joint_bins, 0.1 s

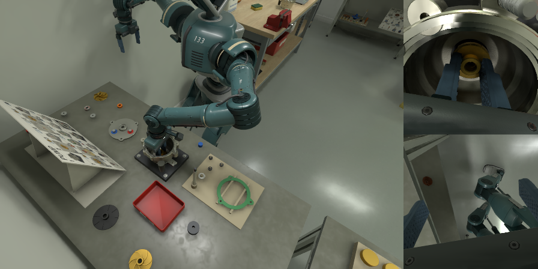R joints 61 102 -49 135 -77 95 -79, 267 -375 180, 0 0 -100, -91 -42 0, 110. L joints 109 52 -126 111 -86 67 -10, 422 250 55, -1 0 -100, 90 44 -1, 23. Torso joints 409. Base. Camera 598 726 777, -40 -49 -77, -82 57 6

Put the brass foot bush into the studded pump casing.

128 128 128 128 128 128 128 255 126 128 130 128 127 128 128 1 128 128 128 128
